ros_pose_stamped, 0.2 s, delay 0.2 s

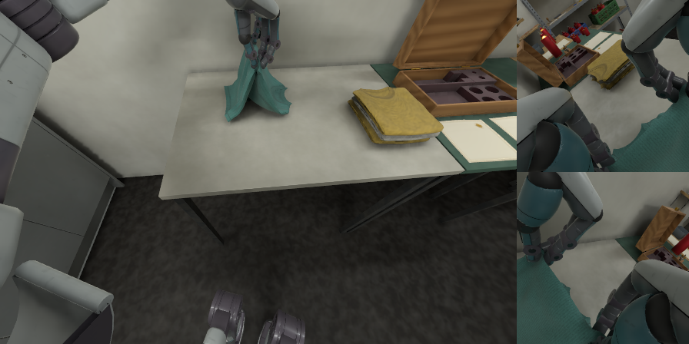R 745 174 183, 0 -2 -100, 77 -64 1, 0, tips 22 47 154, 30 69 154, 6 67 155. L 885 234 184, 1 -1 -100, -17 99 -1, 0, tips 21 -44 153, 29 -63 155, 6 -60 153. Base. Head 17 57. Camera 246 20 411, 52 16 -84, 29 -96 0
right_pose: {position: {x: 0.7452, y: 0.1743, z: 0.1829}, orientation: {x: 0.906, y: 0.424, z: -0.003, w: 0.007}}
right_gripper: {position: 0.0002}
right_thumb: {thumb_x: 0.0220, thumb_y: 0.0474, thumb_z: 0.1538}
right_index: {index_x: 0.0295, index_y: 0.0694, index_z: 0.1543}
right_middle: {middle_x: 0.0065, middle_y: 0.0666, middle_z: 0.1549}
left_pose: {position: {x: 0.8849, y: 0.2341, z: 0.1843}, orientation: {x: -0.085, y: 0.996, z: -0.003, w: 0.003}}
left_gripper: {position: 0.0000}
left_thumb: {thumb_x: 0.0208, thumb_y: -0.0445, thumb_z: 0.1532}
left_index: {index_x: 0.0292, index_y: -0.0630, index_z: 0.1550}
left_middle: {middle_x: 0.0062, middle_y: -0.0605, middle_z: 0.1533}
base: {forward: 0.0000, left: 0.0000, turn_left: 0.000}
head: {pan: 0.297, tilt: 0.992}

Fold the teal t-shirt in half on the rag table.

right_pose: {position: {x: 0.7457, y: 0.1739, z: 0.2180}, orientation: {x: 0.906, y: 0.424, z: -0.003, w: 0.007}}
right_gripper: {position: 0.0000}
right_thumb: {thumb_x: 0.0250, thumb_y: 0.0800, thumb_z: 0.1392}
right_index: {index_x: 0.0289, index_y: 0.0495, index_z: 0.1456}
right_middle: {middle_x: 0.0069, middle_y: 0.0541, middle_z: 0.1487}
left_pose: {position: {x: 0.8841, y: 0.2334, z: 0.2199}, orientation: {x: -0.085, y: 0.996, z: -0.003, w: 0.003}}
left_thumb: {thumb_x: 0.0256, thumb_y: -0.0770, thumb_z: 0.1401}
left_index: {index_x: 0.0279, index_y: -0.0403, index_z: 0.1447}
left_middle: {middle_x: 0.0068, middle_y: -0.0521, middle_z: 0.1489}
